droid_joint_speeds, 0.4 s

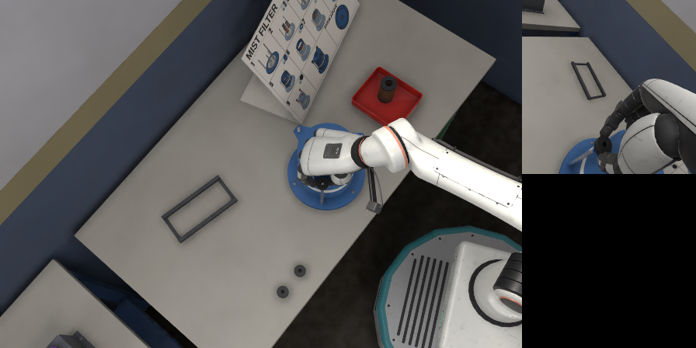R joints 17 -11 109 1 55 -41, 563 -87 1054, 0 0 -100, 100 3 0, 8, tips 14 46 176, 28 88 178, 9 63 99, -14 59 87, -30 57 79. Torso joints 390. Camera 474 298 2308, 18 -27 -95, -95 -29 -9

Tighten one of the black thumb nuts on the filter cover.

[0.00, 0.00, 0.00, 0.00, 0.00, 0.00, 0.92, -0.001, -0.036, 0.008, -0.011, 0.035, 0.009, 0.000, 0.000, 0.000, 0.000, 0.000, 0.000, 0.000, 0.000, 0.000, 0.000]
